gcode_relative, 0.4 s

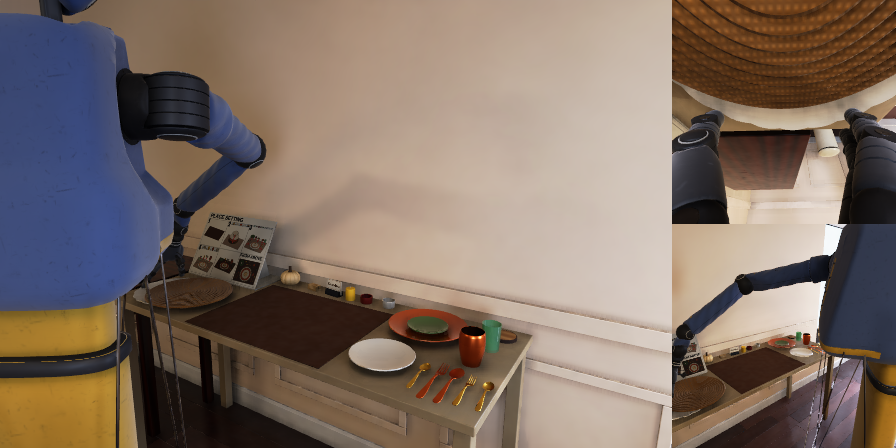R 936 126 47, 27 38 -88, -77 64 5, 152, tips 0 -92 177, 15 90 178, -15 90 178. Base. Camera -981 -547 676, 98 -3 -21, -3 -100 0

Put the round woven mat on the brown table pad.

G91 G1 X-31.9 Y-45.4 Z-6.8
M100 (base) 0.0 0.0 0.1
